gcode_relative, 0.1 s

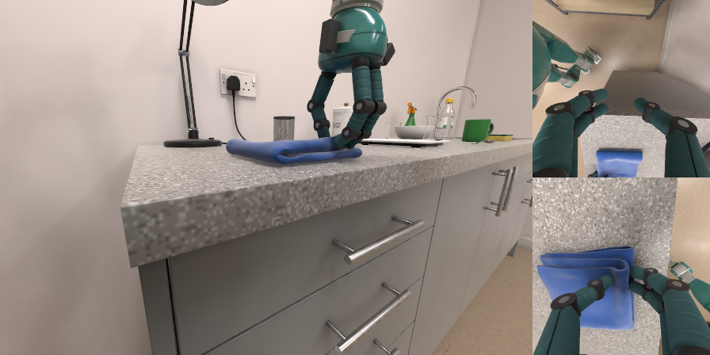R 500 -6 946, 8 8 -99, -72 -69 -11, 22, tips 0 -20 145, 12 19 146, -12 18 146. L 282 298 1036, 0 0 -100, 71 70 0, 36, tips 0 27 145, 12 -26 146, -12 -26 147. Camera 185 22 950, 95 23 -22, 24 -97 0

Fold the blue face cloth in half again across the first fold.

T1 G91 G1 X0.6 Y1.0 Z0.0 A0.0 B0.0 C0.0 S14.8
T1 M100 (middle) 0.0 -1.2 0.0
T2 G91 G1 X0.0 Y0.0 Z0.0 A0.0 B0.0 C0.0 S36.3
